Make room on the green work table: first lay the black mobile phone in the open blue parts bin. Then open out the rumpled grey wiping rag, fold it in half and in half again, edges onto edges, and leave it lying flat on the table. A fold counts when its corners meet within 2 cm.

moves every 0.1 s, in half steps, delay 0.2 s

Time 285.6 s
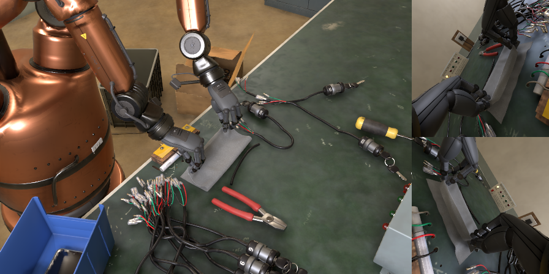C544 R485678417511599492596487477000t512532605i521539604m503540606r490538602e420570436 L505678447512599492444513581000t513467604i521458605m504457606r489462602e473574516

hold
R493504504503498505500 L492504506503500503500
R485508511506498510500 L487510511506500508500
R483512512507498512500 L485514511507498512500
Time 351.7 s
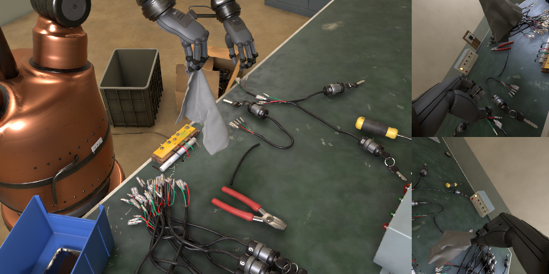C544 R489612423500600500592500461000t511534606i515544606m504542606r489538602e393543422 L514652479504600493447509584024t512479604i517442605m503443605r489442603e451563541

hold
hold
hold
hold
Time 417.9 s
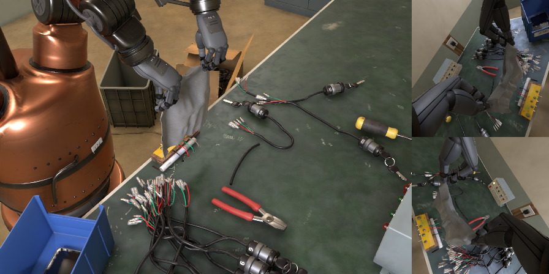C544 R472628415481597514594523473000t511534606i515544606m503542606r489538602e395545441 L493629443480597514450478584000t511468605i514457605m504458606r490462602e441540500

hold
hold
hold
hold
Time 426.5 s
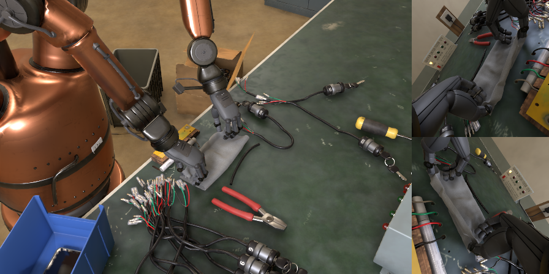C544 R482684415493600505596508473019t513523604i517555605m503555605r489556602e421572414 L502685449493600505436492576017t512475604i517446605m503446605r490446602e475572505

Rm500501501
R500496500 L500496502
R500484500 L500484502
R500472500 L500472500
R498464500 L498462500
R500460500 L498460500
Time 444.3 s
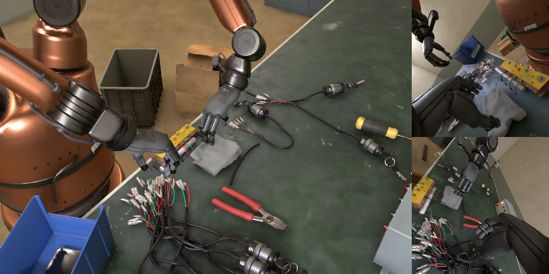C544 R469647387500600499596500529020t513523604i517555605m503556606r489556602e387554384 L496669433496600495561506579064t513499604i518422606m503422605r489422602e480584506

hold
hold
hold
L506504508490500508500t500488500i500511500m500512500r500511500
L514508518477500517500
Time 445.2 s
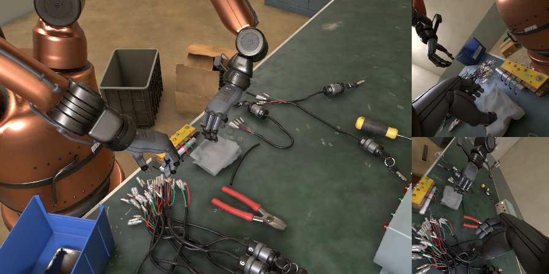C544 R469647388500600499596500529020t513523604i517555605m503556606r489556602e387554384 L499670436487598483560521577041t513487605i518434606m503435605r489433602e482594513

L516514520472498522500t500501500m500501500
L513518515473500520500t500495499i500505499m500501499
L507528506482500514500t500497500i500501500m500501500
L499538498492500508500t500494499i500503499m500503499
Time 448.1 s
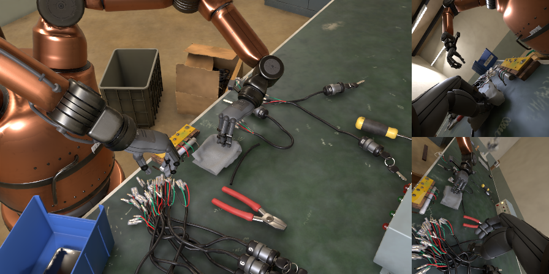C544 R469647388500600499596500529020t513523604i517555605m503556606r489556602e387554384 L501682438467585458552553567000t512472606i518460605m503459606r489462602e483617515

Li496509496
hold
Li497511495
Lm500507497
hold
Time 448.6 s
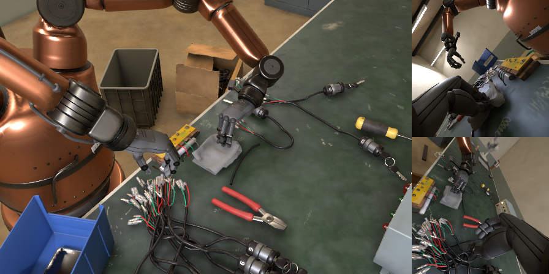C544 R469647388500600499596500529020t513523604i517555605m503556606r489556602e387554384 L501682438467585458552553567000t511471605i518460605m504459606r489462602e483617515

hold
hold
Lm502507496
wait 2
L503500505
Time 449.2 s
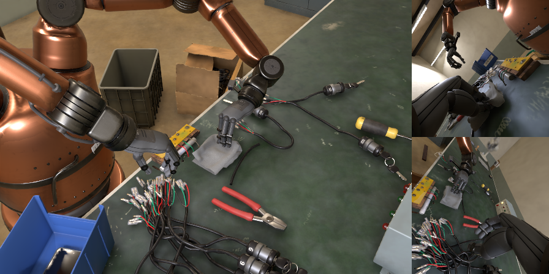C544 R469647388500600499596500529020t513523604i517555605m503556606r489556602e387554384 L501682438467585458552553567000t511471606i518460605m503460606r489462602e483617515

L506500510
L509500512
L509498512
L509498512
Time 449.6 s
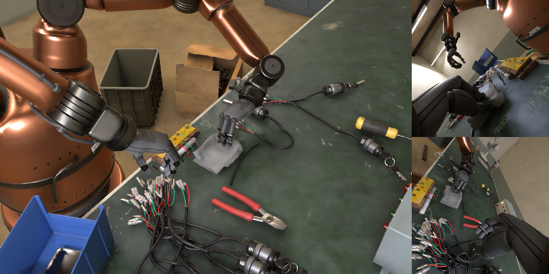C544 R469647388500600499596500529020t513523604i517555605m503556606r489556602e387554384 L502682440468585458552553567000t511471606i518460605m504459606r489462602e483618515

L509500512
hold
hold
L500498500
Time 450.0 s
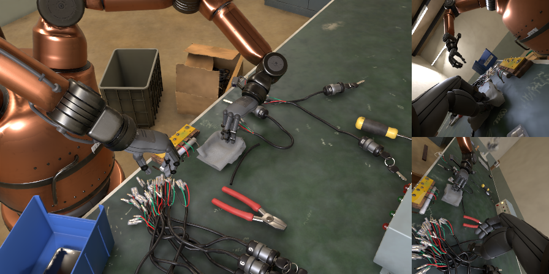C544 R469647388500600499596500529020t513523604i517555605m503556606r489556602e387554384 L504682442467585458552553567000t511471606i518460605m504459606r489462602e483618515

hold
L500496500498500500500
L497488497495500503500
L495478495490500506500
L493474494488500507500
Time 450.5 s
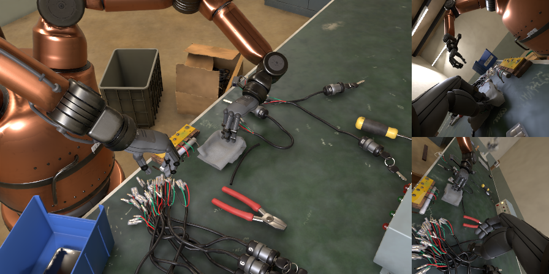C544 R469647388500600499596500529020t513523604i517555605m503556606r489556602e387554384 L504681442467584457551555566000t511471606i518460605m504459606r489462602e483618516

L494472492488500509500
L494470492488500509500
L492468492488500509500
L492468492487500511500
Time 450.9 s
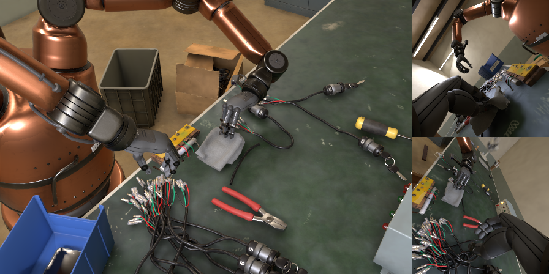C544 R469647388500600499596500529020t513523604i517555605m503556606r489556602e387554384 L503675440462577450547563561000t511471606i518460605m504459606r489462602e483619517

L494472492488500509500
L497484495
L499494498498500501500
hold
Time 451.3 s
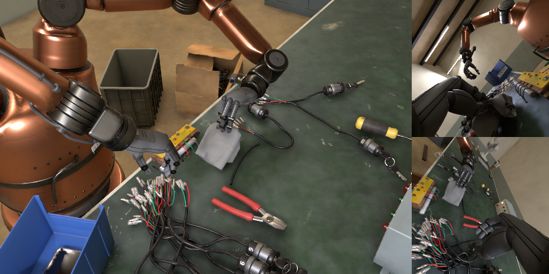C544 R469647388500600499596500529020t513523604i517555605m503556606r489556602e387554384 L501669439457571444544570556000t511471606i518460605m504459606r489462602e482619518

hold
L497488497497500503500
L495474495492500506500
L494462492490500508500
L491458488489500510500
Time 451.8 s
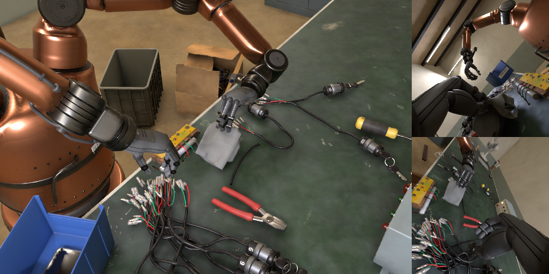C544 R469647388500600499596500529020t513523604i517555605m503556606r489556602e387554384 L501667438456569443542572555000t511471606i518460605m504459606r489462602e482619518

L482462479490500508500
L476470472492500506500
L471482465495500505500
L468492460495500503500
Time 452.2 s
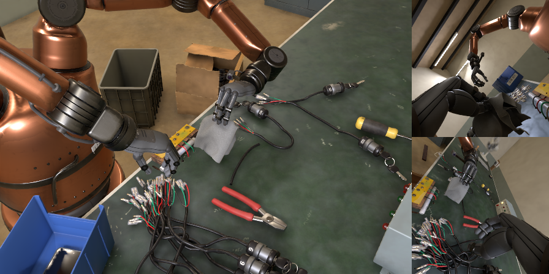C544 R469647388500600499596500529020t513523604i517555605m503556606r489556602e387554384 L498659434452562438538579549000t511471606i518460605m504459606r489462602e482618519

L468496460495500503500
L470496460495500503500
L471498465
L476498472498500501500
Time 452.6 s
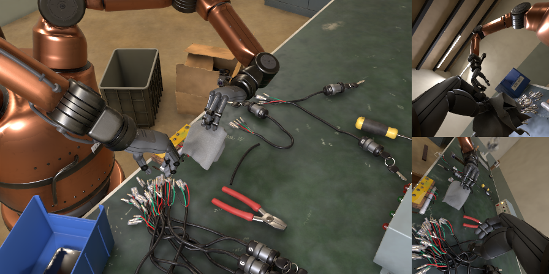C544 R469647388500600499596500529020t513523604i517555605m503556606r489556602e387554384 L492657426451558436535581546000t511471606i518460605m504459606r489462602e483619517

L487498485
hold
hold
hold
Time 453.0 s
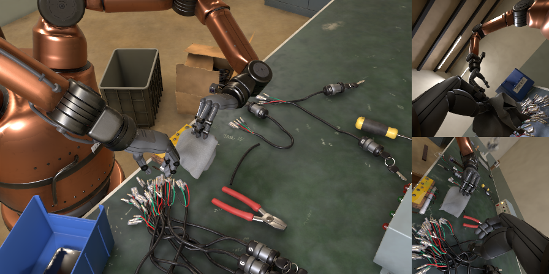C544 R469647388500600499596500529020t513523604i517555605m503556606r489556602e387554384 L488657421450557435535582545000t511471606i518460605m504459606r489462602e483620516

hold
hold
hold
L498500500
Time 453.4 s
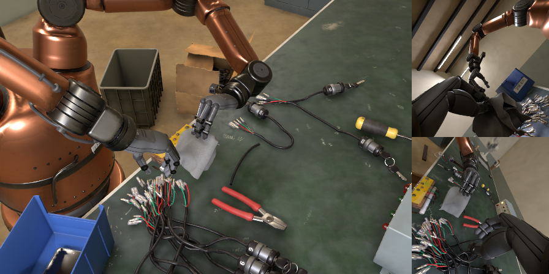C544 R469647388500600499596500529020t513523604i517555605m503556606r489556602e387554384 L487657421450557435535582545000t511471606i518460605m504459606r489462602e483620516

hold
hold
L500498500
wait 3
L500502500
L499512498495500503500
L497524497492500506500
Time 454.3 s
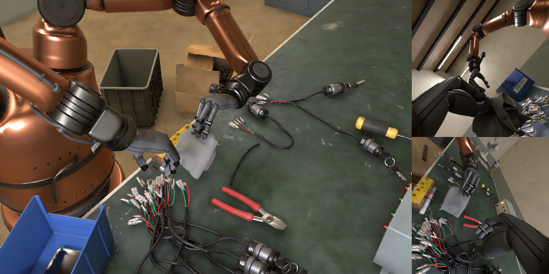C544 R469647388500600499596500529020t513523604i517555605m503556606r489556602e387554384 L488657421450557435535582545000t511471606i518460605m504459606r489462602e483620516

L500530502492500508500
L504532507492500506500
L511526515
L515520522
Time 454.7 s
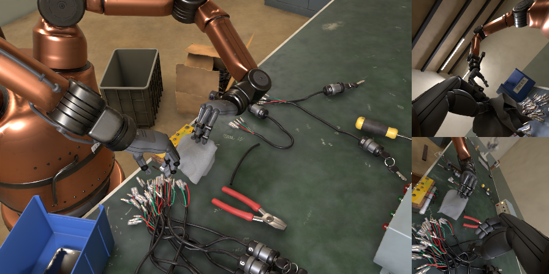C544 R469647388500600499596500529020t513523604i517555605m503556606r489556602e387554384 L488662421447551432531586541000t511471606i518460605m504459606r489462602e482627514

L518514527502500499500
L520510527503500497500
L522508528503502497500
L522508528505500497500
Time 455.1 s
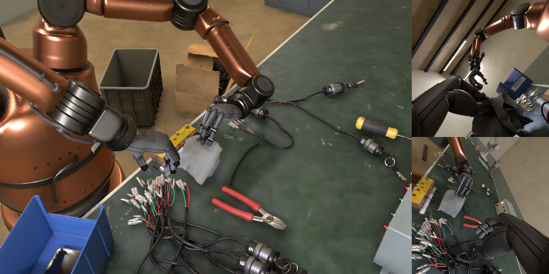C544 R469647388500600499596500529020t513523604i517555605m503556606r489556602e387554384 L491666425447551432531586541000t511471606i518460605m504459606r489462602e482629515

L521510525507500496500
L518510527508500494500
L519512525510500492500
L519514525512500491500
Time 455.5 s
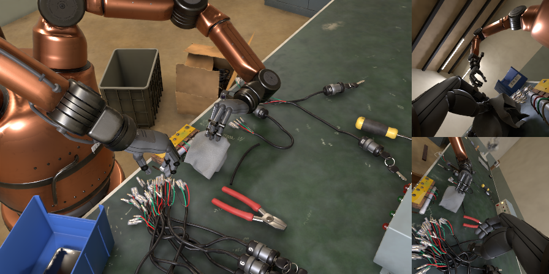C544 R469647388500600499596500529020t513523604i517555605m503556606r489556602e387554384 L496668431449555434534583544000t511471606i518460605m504459606r489462602e482628515

L517514523512500491500
L514514520513500489500
L509508512510500492500
L503502505
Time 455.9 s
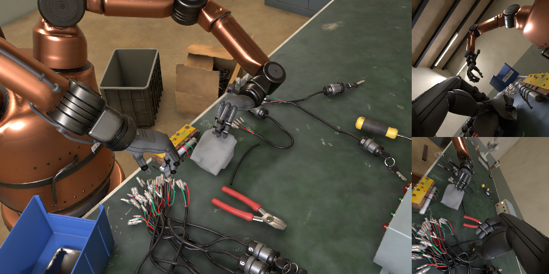C544 R469647388500600499596500529020t513523604i517555605m503556606r489556602e387554384 L500672436453564439539577551000t511471606i518460605m504459606r489462602e482625516

hold
hold
L499484498503500497500
L497468495508500494500
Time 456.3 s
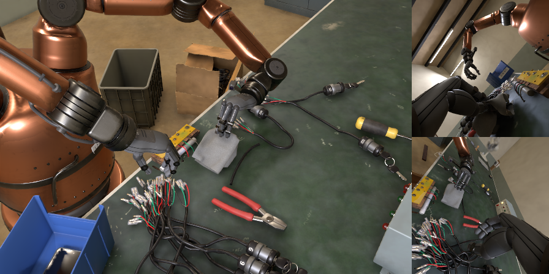C544 R469647388500600499596500529020t513523604i517555605m503556606r489556602e387554384 L501673438455567442541574553000t511471606i518460605m504459606r489462602e482624516

L495454495512500491500
L495450495515500489500
L497452497518500486500
L499460498520500484500
